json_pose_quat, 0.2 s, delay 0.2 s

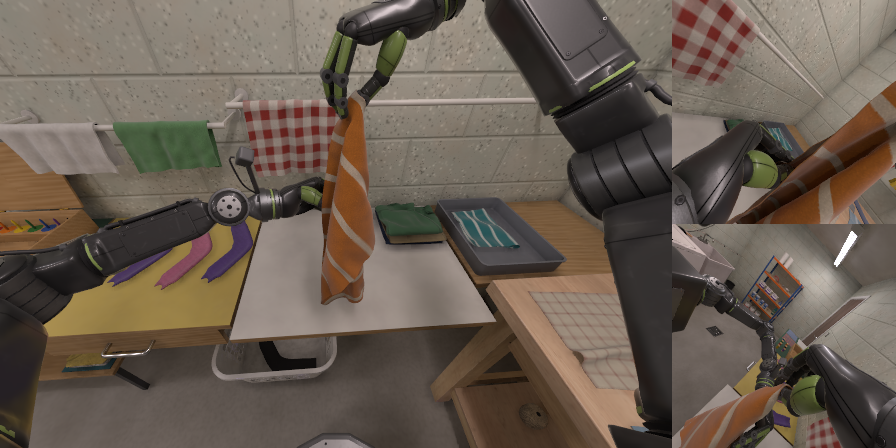R 451 -17 518, -2 31 -95, -27 91 30, 0, tips 14 45 121, 22 55 125, 4 56 124, -12 52 122, -27 54 109. L 485 -24 335, -28 -94 -19, -96 29 0, 0, tips 14 -41 125, 22 -50 126, 3 -49 126, -13 -47 122, -28 -49 110. Base. Head 0 40. Camera 109 1 599, 76 0 -65, 0 -100 0
{"right": {"position": [0.451, -0.017, 0.518], "rotation": [0.009, -0.135, 0.978, 0.157], "gripper": 0.000, "thumb": [0.014, 0.045, 0.121], "index": [0.022, 0.055, 0.125], "middle": [0.004, 0.056, 0.124], "ring": [-0.012, 0.052, 0.122], "little": [-0.027, 0.054, 0.109]}, "left": {"position": [0.485, -0.024, 0.335], "rotation": [0.511, 0.460, -0.618, 0.381], "gripper": 0.000, "thumb": [0.014, -0.041, 0.125], "index": [0.022, -0.050, 0.126], "middle": [0.003, -0.049, 0.126], "ring": [-0.013, -0.047, 0.122], "little": [-0.028, -0.049, 0.110]}, "base": [0.000, 0.000, 0.000], "head": [0.002, 0.699]}

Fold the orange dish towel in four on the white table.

{"right": {"position": [0.460, -0.018, 0.517], "rotation": [0.056, -0.086, 0.971, 0.217], "thumb": [0.017, 0.055, 0.117], "index": [0.021, 0.046, 0.121], "middle": [0.004, 0.054, 0.123], "ring": [-0.012, 0.053, 0.122]}, "left": {"position": [0.495, -0.017, 0.337], "rotation": [0.505, 0.469, -0.614, 0.384], "gripper": 0.001, "thumb": [0.018, -0.063, 0.115], "index": [0.020, -0.038, 0.121], "middle": [0.005, -0.041, 0.122]}}
